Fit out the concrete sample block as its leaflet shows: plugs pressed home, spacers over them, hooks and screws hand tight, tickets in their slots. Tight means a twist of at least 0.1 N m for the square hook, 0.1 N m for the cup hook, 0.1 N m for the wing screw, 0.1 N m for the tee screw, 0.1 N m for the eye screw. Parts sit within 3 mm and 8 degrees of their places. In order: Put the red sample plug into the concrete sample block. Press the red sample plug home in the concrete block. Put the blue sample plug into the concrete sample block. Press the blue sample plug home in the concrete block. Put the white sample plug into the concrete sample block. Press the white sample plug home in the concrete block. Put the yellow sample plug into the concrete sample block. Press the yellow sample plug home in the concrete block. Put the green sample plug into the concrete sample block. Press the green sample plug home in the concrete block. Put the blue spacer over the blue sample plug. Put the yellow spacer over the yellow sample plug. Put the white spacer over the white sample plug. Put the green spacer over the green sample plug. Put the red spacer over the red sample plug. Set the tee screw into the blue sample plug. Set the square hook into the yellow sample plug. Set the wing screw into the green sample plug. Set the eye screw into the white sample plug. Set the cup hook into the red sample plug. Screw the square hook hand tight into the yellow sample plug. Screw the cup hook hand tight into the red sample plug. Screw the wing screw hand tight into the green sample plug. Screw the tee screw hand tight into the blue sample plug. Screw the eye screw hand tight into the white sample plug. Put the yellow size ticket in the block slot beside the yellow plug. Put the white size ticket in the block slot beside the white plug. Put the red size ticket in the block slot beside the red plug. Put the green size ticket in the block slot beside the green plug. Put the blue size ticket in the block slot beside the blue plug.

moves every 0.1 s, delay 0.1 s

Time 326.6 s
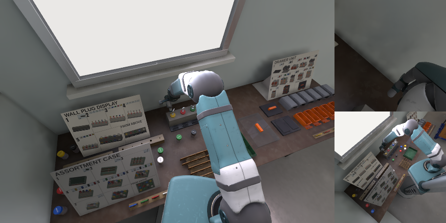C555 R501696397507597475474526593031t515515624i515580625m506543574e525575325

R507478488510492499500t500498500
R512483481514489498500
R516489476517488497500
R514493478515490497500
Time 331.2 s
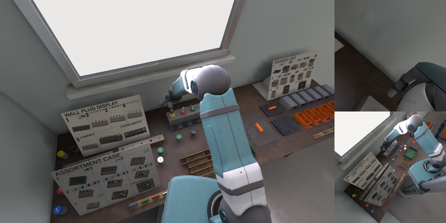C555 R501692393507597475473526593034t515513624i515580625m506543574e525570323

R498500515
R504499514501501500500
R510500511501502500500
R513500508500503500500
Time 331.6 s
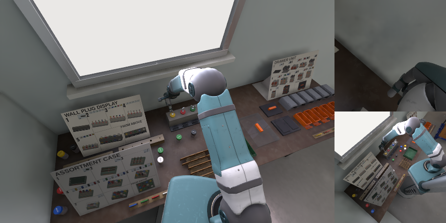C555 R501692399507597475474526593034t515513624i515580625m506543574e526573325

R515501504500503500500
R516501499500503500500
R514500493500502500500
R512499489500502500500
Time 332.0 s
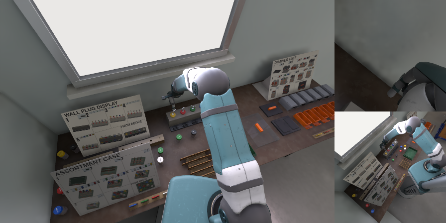C555 R507693399506597475478526594034t515513624i515580625m506543574e529572325

R506500487
R500501485500499500500
R494501487500498500500
R490502490500497500500
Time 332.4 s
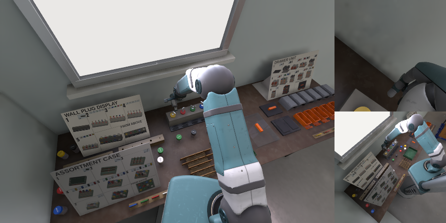C555 R509693393506597475478526594034t515513624i515580625m506543574e529569323

R487501494500497500500
R484500498500497500500
R484499504500497500500
R487499508
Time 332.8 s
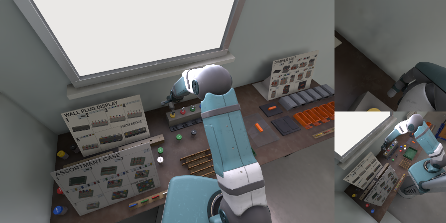C555 R503693392507597475474525593034t515513624i515580625m506543574e526569322

R492500512
R497501514
R503501514500501500500
R509500513500502500500
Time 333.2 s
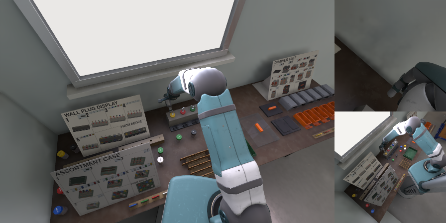C555 R500693397507597475474526593034t515513624i515580625m506543574e525573324

R513499509500503500500
R516499504500503500500
R516500499500503500500
R514501494500502500500
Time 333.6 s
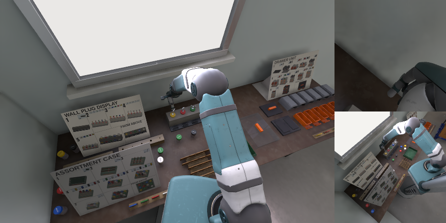C555 R506693400506597475478526594034t515513624i515580625m506543574e528573325

R511501490
R507501487
R500501486
R495500486500499500500
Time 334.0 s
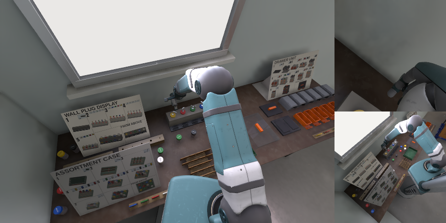C555 R510694396506597475479526594034t515513624i515580625m506543574e529570324

R490500488500498500500
R486500491500497500500
R484501496500497500500
R484501502500497500500
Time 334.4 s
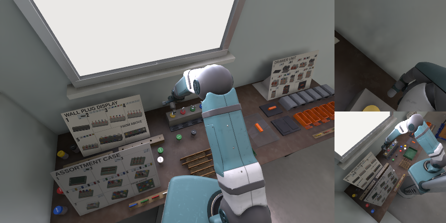C555 R505694391506597475475526594034t515513624i515580625m506543574e526569322

R486501507
R490500511500499500500
R496500514
R502500515500501500500
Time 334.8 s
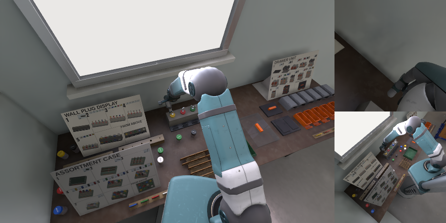C555 R500694395507597475473526593034t515513624i515580625m506543574e525573324

R508500514500502500500
R511499511500503500500
R510499507
R508500504
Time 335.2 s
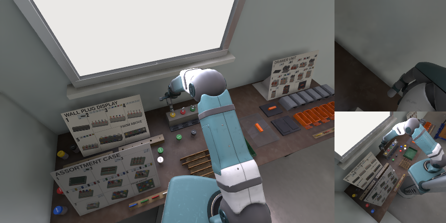C555 R503694400506596475476526594034t515513624i515580625m506543574e526575326

R506500502501501500500
R504500501
R499502499500500500500
R494504498500499500500
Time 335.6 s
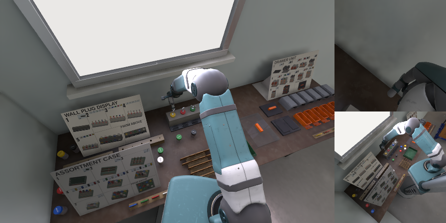C555 R505694401506597475477525594034t515513624i515580625m506543574e527575326

R492507495500498500500
R492510492500498500500
R496512493
R499513496
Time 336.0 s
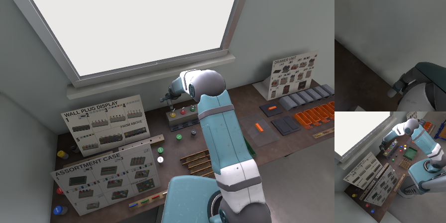C555 R502698399507597475475526593034t515513624i515580625m506543574e525577326

R500511499
R500507500
R500505500
R500505499t500500501
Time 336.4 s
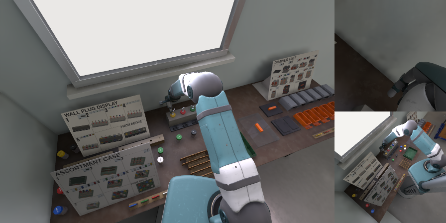C555 R502701399507597475475526593034t515513624i515580625m506543574e525579327

hold
R501505498
hold
Rt500501500
Rt500501500
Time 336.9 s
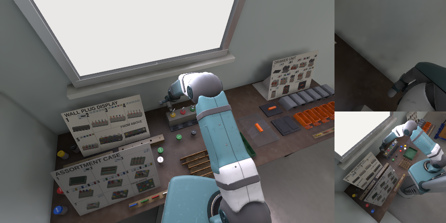C555 R502701399507596475475526593034t515513624i515580625m506543574e525579328

R501502498
R501497498
R500488499
R499479500501499500500
R502475496504498500500
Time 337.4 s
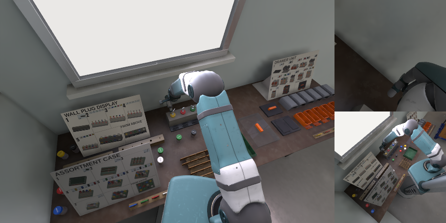C555 R502696398507597475474526593032t515514625i515580625m506543574e525575326

R507477490508497501500
R512483481512497501500
R514489474515496501500
R512492476513496501500
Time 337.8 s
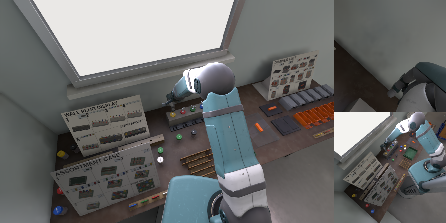C555 R506689391506600493469509595033t515514625i515580625m506543574e528563319

R509494482510497500500t500499500
R505497491
R502499497501500500500
hold
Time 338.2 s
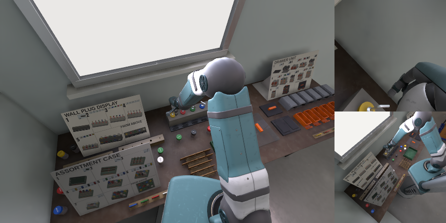C555 R508687387506600502467500594033t515513625i515580625m506543574e529559316

hold
R495502511494501500500
R489504521488503500500
R486505527485505499500
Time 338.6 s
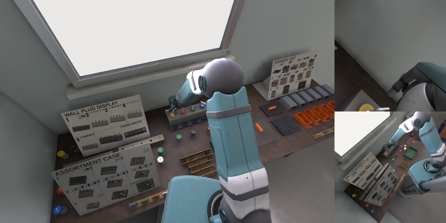C555 R506688391506600493469508595033t515513625i515580625m506543574e528562318

R486507528484505499500
R490515520488504499500
R496523511494502499500
R499525503
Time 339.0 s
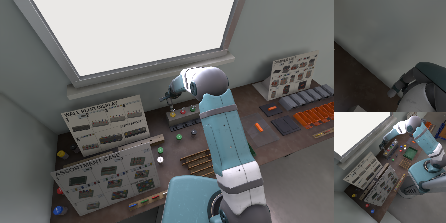C555 R502694399507597475475526593033t515513625i515580625m506543574e526574325

R501523499
R501515498
R501508499
R500504500
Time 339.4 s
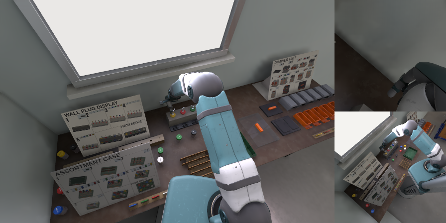C555 R502701399507597475475526593034t515513625i515580625m506543574e525579327

R500505499
R500506499
R500505498500500500500t500502500
hold
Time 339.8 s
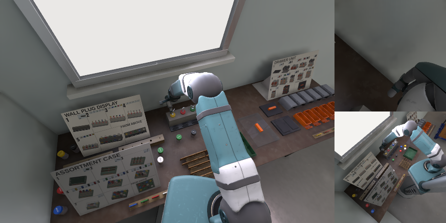C555 R502701399507596475475526593035t515512624i515580625m506543574e525579328

hold
R499498499t500503500
R498489501
R498479503t500501500
R500475504
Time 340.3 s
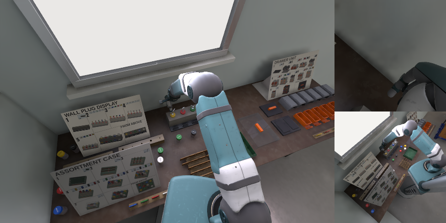C555 R501698399507596475475526593032t515514624i515580625m506543574e525576326

R504484505500501500500t500499500
R508495505500502500500
R512500503500503500500
R515500500500503500500
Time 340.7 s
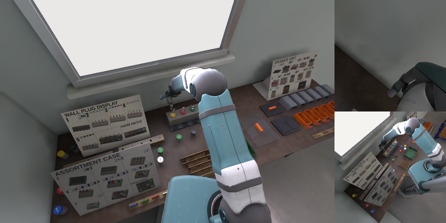C555 R504693401506597475476526594033t515514624i515580625m506543574e527574325

R515500496500502500500
R514502491500501500500
R509502487
R503501485
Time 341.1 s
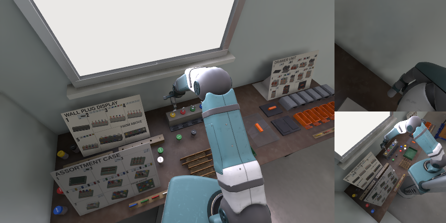C555 R509693399506597475479526594032t516514624i515580625m506543574e529571324

R496500485500499500500t499498500
R491499488500498500500
R486499492500497500500
R483499496500497500500
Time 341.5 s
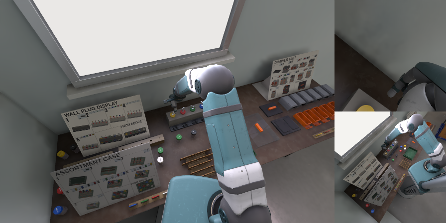C555 R507693393506597475477525594032t514514624i515580625m506543574e528569323

R483500501500497500500
R486500506500498500500t502500500
R490501511
R495501514t501501500
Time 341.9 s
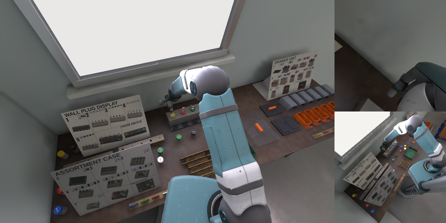C555 R501693394507597475474526593035t514512624i515580625m506543574e525571323

R502501515500501500500
R508501514500502500500t500501500
R513501510500502500500
R517501505500503500500
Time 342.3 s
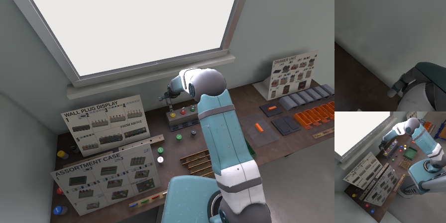C555 R502693400507597475475526593034t515513624i515580625m506543574e526575326

R518500500500503500500
R516500494500502500500
R512500489500502500500
R507500486
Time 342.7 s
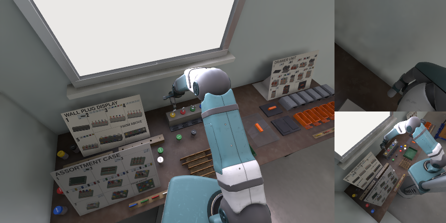C555 R509694399506597475479526594034t515513624i515580625m506543574e529572325

R501500485500499500500
R495500485500498500500
R489500488500498500500
R485501492500497500500
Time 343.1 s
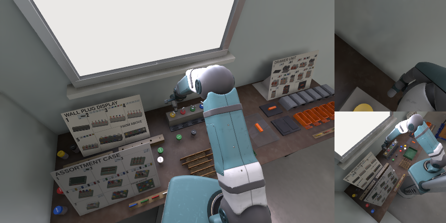C555 R508694393506597475478526594034t515513624i515580625m506543574e528569323

R484501497500497500500
R484501503500497500500
R486500509
R490499513500499500500
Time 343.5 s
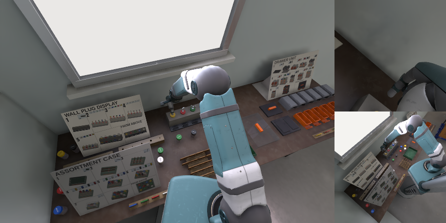C555 R502694393507597475474526593034t515513624i515580625m506543574e525571323

R496499515
R502500516500501500500
R508500514500502500500
R513501509500503500500
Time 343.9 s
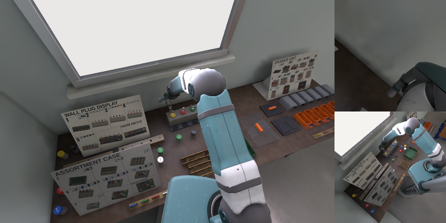C555 R501694400507597475474526593034t515513624i515580625m506543574e526575326

R516500504500503500500
R517499500500503500500
R514499494501502500500
R511500489501502500500
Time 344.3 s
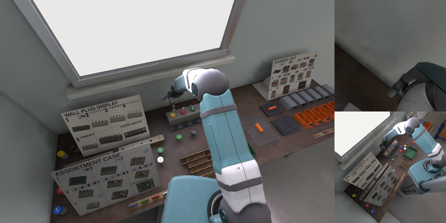C555 R507694401506597475478526594034t515513624i515580625m506543574e529574326

R506500486500501500500
R501499485
R495500485500498500500
R490500488500497500500
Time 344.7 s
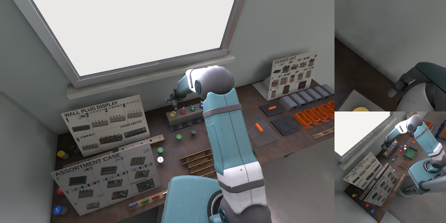C555 R509694395505597475479525594034t515513624i515580625m506543574e529570323

R487500493500497500500
R485501498499497500500
R484501504499497500500
R486500509500498500500
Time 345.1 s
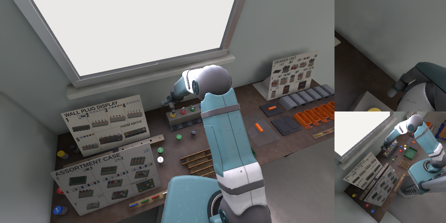C555 R503694392507597475475526593034t515513624i515580625m506543574e526571323

R491499512
R496500514
R503500515500501500500
R508499515500502500500
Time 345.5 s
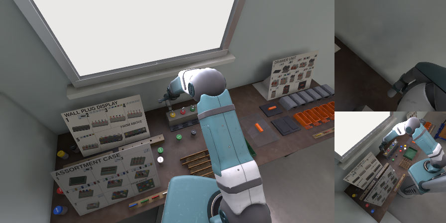C555 R500694398507597475474526593034t515513624i515580625m506543574e525574325

R509500510500502500500
R508500504500502500500
R506501501
R503501501
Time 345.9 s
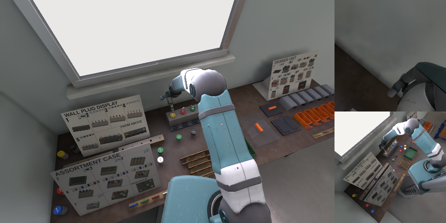C555 R504694401506596474476526594034t515513624i515580625m506543574e527576326

R498502499
R494503496501499500500
R493507493501498500500
R494511490
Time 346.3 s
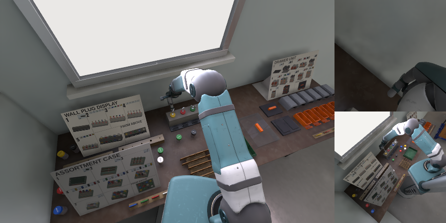C555 R502695400507597475475525594034t515513624i515580625m506543574e526576326

R497513492
R500511495
R500508498
R500505500
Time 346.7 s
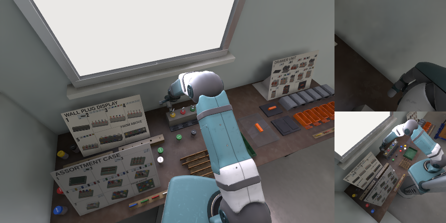C555 R501700398507597475475526593034t515513624i515580625m506543574e525578327

R500505500
R500506500
Rt499502500
hold
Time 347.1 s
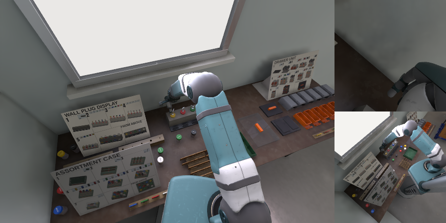C555 R501701398507597475475526593036t515511624i515580625m506543574e525579327

Rt499503500
Rt499504500
hold
R501501499t499505500
R501496499
R499488500
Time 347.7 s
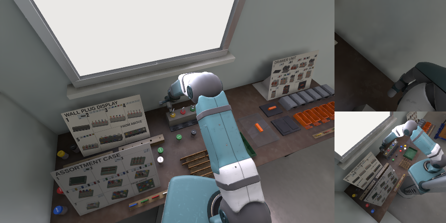C555 R502701398507597475475526593032t515514624i515580625m506543574e525578327

R498479499501499500500t499501500
R500476496503496499500t500498500
R503478493506492498500
R507483488511488497500
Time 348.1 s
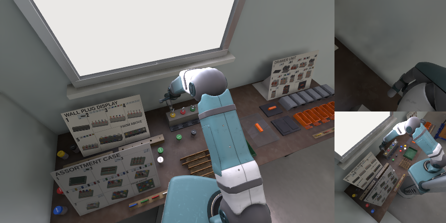C555 R502691397509598480469522593032t515514624i515580625m506543574e526570323

R510488483515485496500
R511492481516484495500
R511494481515485494500
R509496485511489495500
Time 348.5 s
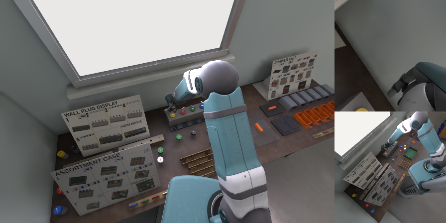C555 R507687390518598506449504586033t515514624i515580625m506543574e527560317

R507498490507493496500
R504499495504496498500
hold
hold
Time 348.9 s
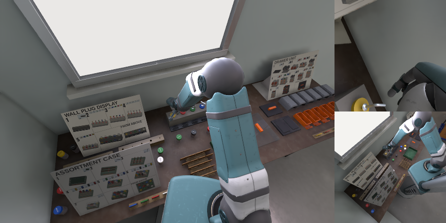C555 R508686387521597515444499583033t515514624i515580625m506543574e528558315

R497501505495504502500
R494502510491508504500
R491503515487512506500
R489504518484515506500
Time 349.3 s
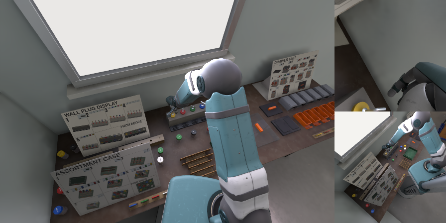C555 R506687391517599501453507588033t515514624i515580625m506543574e527561317

R488505519483517506500
R490507517485517505500
R493516511490511503500
R496524505495506501500
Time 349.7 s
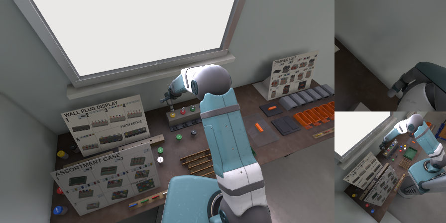C555 R501692397508597477473524593033t515514624i515580625m506543574e525571323

R498526503
R500522502
R501515501
R501508501
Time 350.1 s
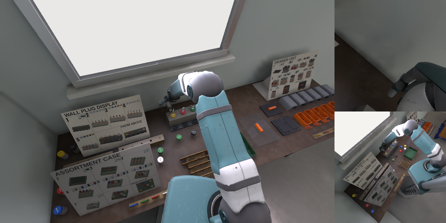C555 R501701398507597475474526593034t515513624i515580625m506543574e525578327

R500505500500500500500
R501506499
hold
Rt500503500
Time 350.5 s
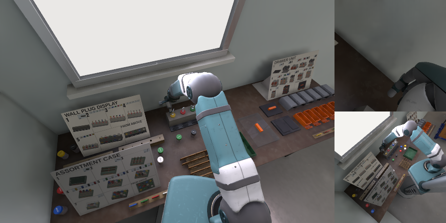C555 R501701398507596474475527593035t515511624i515580625m506543574e525579327

hold
R500505498
R500504498t500504501
R499498499
R497490500501499500500
R497481502
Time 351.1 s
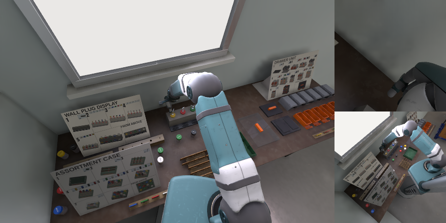C555 R501700398507596474474527593032t515514625i515580625m506543574e524578326

R499476502t500499500
R502484504500501500500
R506494506500502500500
R512499506500502500500
